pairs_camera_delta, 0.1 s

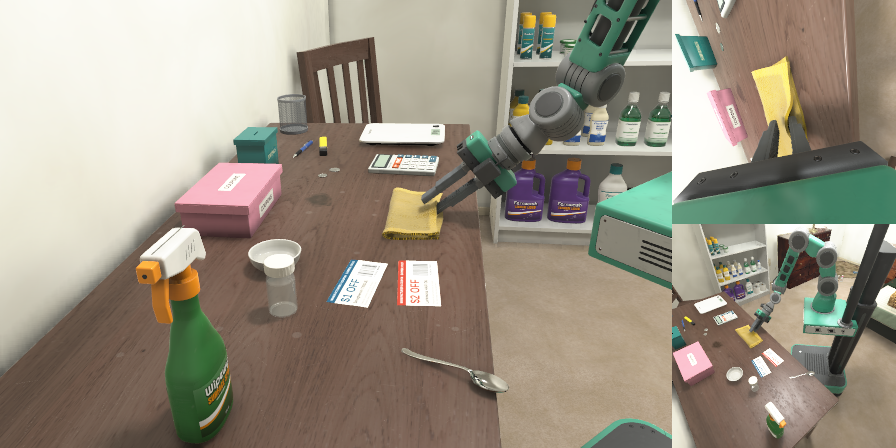R 182 -40 1059, -73 55 41, 66 72 21, 19. Camera 453, -4 -90 -43

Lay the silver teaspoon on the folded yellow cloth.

position x=+5 y=-1 z=-2
